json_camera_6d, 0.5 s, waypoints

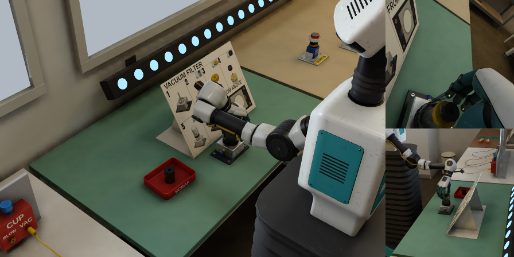R 139 -3 1688, 0 79 62, 82 -36 45, 51, tips 15 15 124, 22 81 125, 4 80 125, -13 74 121, -28 76 110. Base. Camera 1161, 0 -78 -62
{"arm": {"position": [0.139, -0.003, 1.688], "rotation": [-0.576, -0.507, 0.641, 0.817, -0.355, 0.453], "gripper": 0.051, "thumb": [0.015, 0.015, 0.124], "index": [0.022, 0.081, 0.125], "middle": [0.004, 0.080, 0.125], "ring": [-0.013, 0.074, 0.121], "little": [-0.028, 0.076, 0.110]}, "base": [0.000, 0.000, 0.000]}

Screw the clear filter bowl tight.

{"arm": {"position": [0.139, -0.003, 1.688], "rotation": [-0.786, -0.382, 0.486, 0.618, -0.488, 0.616], "gripper": 0.064, "thumb": [0.015, 0.007, 0.124], "index": [0.021, 0.088, 0.125], "middle": [0.003, 0.085, 0.126], "ring": [-0.013, 0.085, 0.121], "little": [-0.028, 0.087, 0.110]}, "base": [0.000, 0.000, 0.000]}
